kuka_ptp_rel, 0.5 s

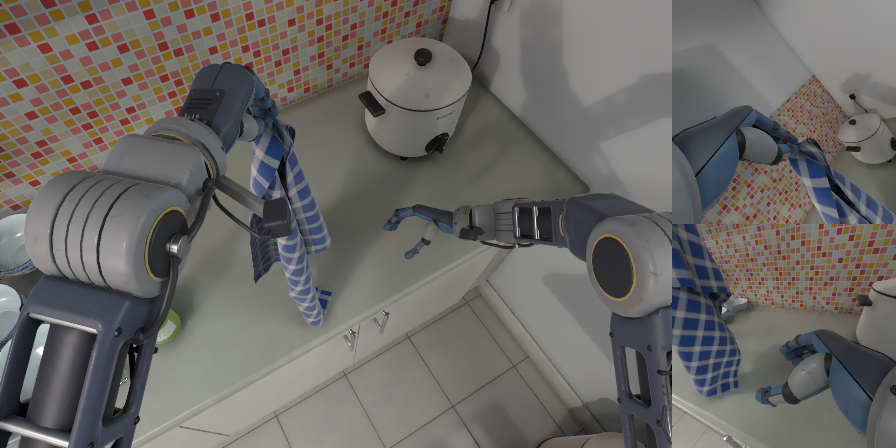R joints 22 55 -3 96 92 57 -80, 769 -189 1011, 0 79 -62, 100 0 0, 57, tips 13 5 105, 18 74 105, 3 74 105, -10 75 102. L joints 45 61 110 77 118 -41 -172, 809 15 1432, 34 -48 -81, -68 46 -56, 0, tips 12 -34 104, 18 -42 105, 4 -40 106, -11 -38 103. Torso joints 658. Camera 503 102 1759, 42 -23 -88, -49 -87 0

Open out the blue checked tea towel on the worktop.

R: PTP_REL {A1 0.06, A2 0.04, A3 -0.03, A4 -0.09, A5 -0.08, A6 0.06, A7 0.05}
R: GRIP(56.9)
L: PTP_REL {A1 -0.08, A2 -0.20, A3 -0.07, A4 0.03, A5 -0.02, A6 0.07, A7 0.24}
